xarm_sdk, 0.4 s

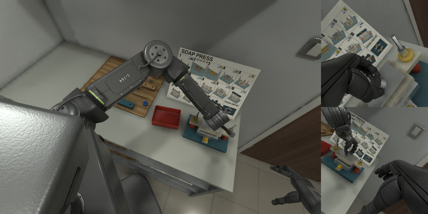R 543 -189 250, -10 26 -96, 72 68 12, 81, tips 13 -10 103, 18 89 104, 3 90 105, -11 90 102, -24 88 86. L 590 99 122, 0 0 -100, -89 -45 0, 21, tips 12 -22 104, 20 -55 105, 4 -57 105, -8 -36 47, -18 -35 43. Base. Camera 187 -57 753, 29 47 -83, 88 -47 4
right.set_servo_cartesian([542.8, -188.9, 250.0, 173.1, -14.9, 135.3])
right.set_gripper_position(850)
right.move_thumb(12.6, -10.3, 103.3)
right.move_index(17.7, 89.0, 104.3)
right.move_middle(3.3, 89.5, 105.3)
right.move_ring(-10.5, 89.9, 102.2)
right.move_little(-23.6, 87.9, 85.7)
left.set_servo_cartesian([589.7, 98.8, 122.4, 179.8, -0.1, -63.3])
left.set_gripper_position(224)
left.move_thumb(11.9, -21.8, 104.3)
left.move_index(19.8, -54.8, 105.4)
left.move_middle(4.0, -56.6, 105.3)
left.move_ring(-8.0, -35.6, 47.3)
left.move_little(-18.2, -34.7, 43.2)
base.move(0.0, 0.0, 0.0)

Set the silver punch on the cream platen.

right.set_servo_cartesian([542.4, -188.9, 250.3, 173.1, -14.8, 135.3])
right.move_thumb(12.5, -10.3, 103.3)
left.set_servo_cartesian([589.0, 99.2, 120.1, 179.9, -0.1, -63.3])
left.set_gripper_position(70)
left.move_thumb(12.9, -29.8, 101.8)
left.move_index(18.8, -49.8, 103.9)
left.move_middle(4.5, -51.5, 103.7)
left.move_ring(-8.1, -35.3, 47.5)
left.move_little(-18.0, -34.7, 43.2)
base.move(0.1, -0.2, 0.0)
